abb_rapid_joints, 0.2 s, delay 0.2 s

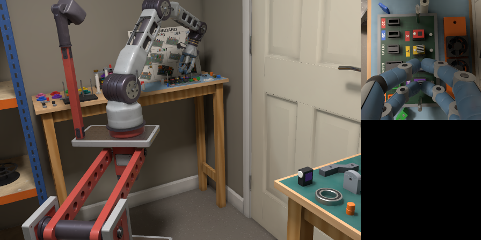R joints 25 37 77 12 86 -62, 851 -188 910, -22 34 -92, 83 56 1, 0, tips 18 -7 147, 18 8 147, -18 7 147, -18 -8 147. Torso joints 262. Base. Camera -1076 -506 1272, 93 17 -32, 16 -98 -6
MoveAbsJ [24.8,37.1,76.8,12.3,86.5,-62.2], vmax, fine, tool0;
g_MoveTo 0.0;
Set_thumb [18.3,-6.7,146.9];
Set_index [18.4,7.9,147.1];
Set_middle [-18.4,6.8,147.2];
Set_ring [-18.4,-8.1,146.8];
Set_torso [261.6];
Set_base [0.0,0.0,0.0];

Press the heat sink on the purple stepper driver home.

MoveAbsJ [24.6,37.4,78.4,12.4,84.7,-62.4], vmax, fine, tool0;
Set_thumb [18.3,-0.5,145.2];
Set_index [18.4,-0.2,144.4];
Set_middle [-18.4,-1.0,144.3];
Set_ring [-18.4,-0.3,144.3];
